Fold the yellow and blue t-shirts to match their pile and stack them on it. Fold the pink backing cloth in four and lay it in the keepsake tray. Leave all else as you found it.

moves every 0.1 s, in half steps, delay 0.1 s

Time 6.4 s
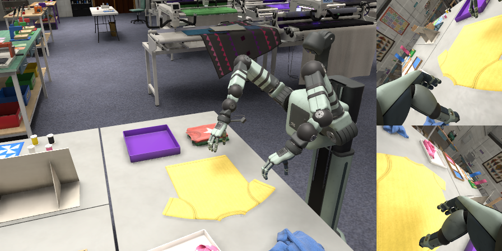C526 R534692589500600500437500422070t513498604i517579607m503582605r490582602e571612666 L580678509500600500600500508071t513503604i517421607m503418605r490418602e623593558

R520514531500470500500i500503498m500497500 L489530549500520500500i500497498m500503500
R521516534500470500500t500506501i500505499m500498500r500498500 L494532553500530500500t500494501i500495499m500502500r500503500e495502490
R520518536500470500500t500518500i500497500m500495500r500498500 L499536558500534500500t500482500i500503500m500505500e498500487
R521518534500470500500t500503500i501505498m500497500r500497500 L503538564500534500500t500498500i500495499m500503500r500503500e495502488
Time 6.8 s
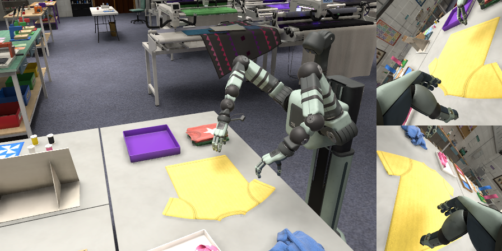C526 R538695595500600500457500410066t513502605i517581607m503579605r490580602e571615675 L577685520500600500599500490065t513498605i517419607m504421605r490421602e621595560

R520520536501470498500t500499499i500500498m500497500r500496500 L511542566500534500500t500501499i500500498m500503500r500504500e495502488
R520522536501470498500t500496499i500498498m500497500r500495500 L515542567500534500500t500504499i500502498m500503500r500505500e500500481
R521522534500470500500i500493500m500497500 L518542564502534501500i500508499m500503500
R520522531500470500500t500502500m500496500r500496500 L518540556502534501500t500495500i501500500
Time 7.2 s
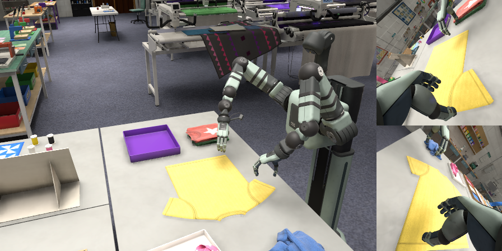C526 R542700603500600500479500402058t513506604i517578605m503574605r490575602e572619683 L579694535500600500594499465058t513495604i517422605m504426605r490426602e620595557

R517526526500470500500t500502500i500494500m500497500r500497500 L518542550500534500500t501482499i500506501m500506500r500503500
R514526521500470500500t500504500m500496500r500496500 L519542546500534500500t500497500i500503500m500503500r500503500e475518478
R510526516500470500500i500496500m500497500 L517540534500534500500t500501500i500504500m500504500r500504500e476520468
R508526509500472500500t500506500i500497500 L516538524500532500500i500502499
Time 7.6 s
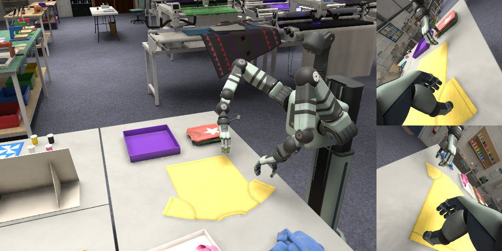C526 R545706608500600500502500400050t513508604i517572605m504570605r490570602e572622687 L582704546500600500581500442044t513486604i517427606m504430605r490429602e616598553

R506528502500482500500t500513499i500493500m500496499 L513536512500520500500i500503500
R502530501t500500501i500499500m500499500e485520493 L510534503t499500500i500501500
R502530501t500496500e487522496 L508532500t500501500i500503500
R502528501i500502500 L508528500
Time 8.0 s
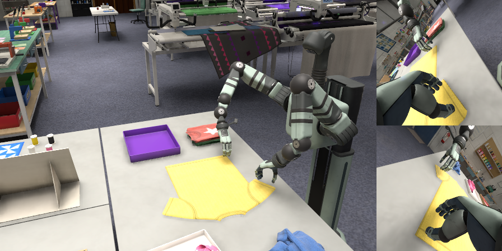C526 R545713609500600500513500401040t513515605i517567605m504568605r490569602e569626686 L584712548500600500573500432046t513489604i517429605m504432605r490431602e610603548

R500518500 L506516500
Rt500499500
L502500499
hold
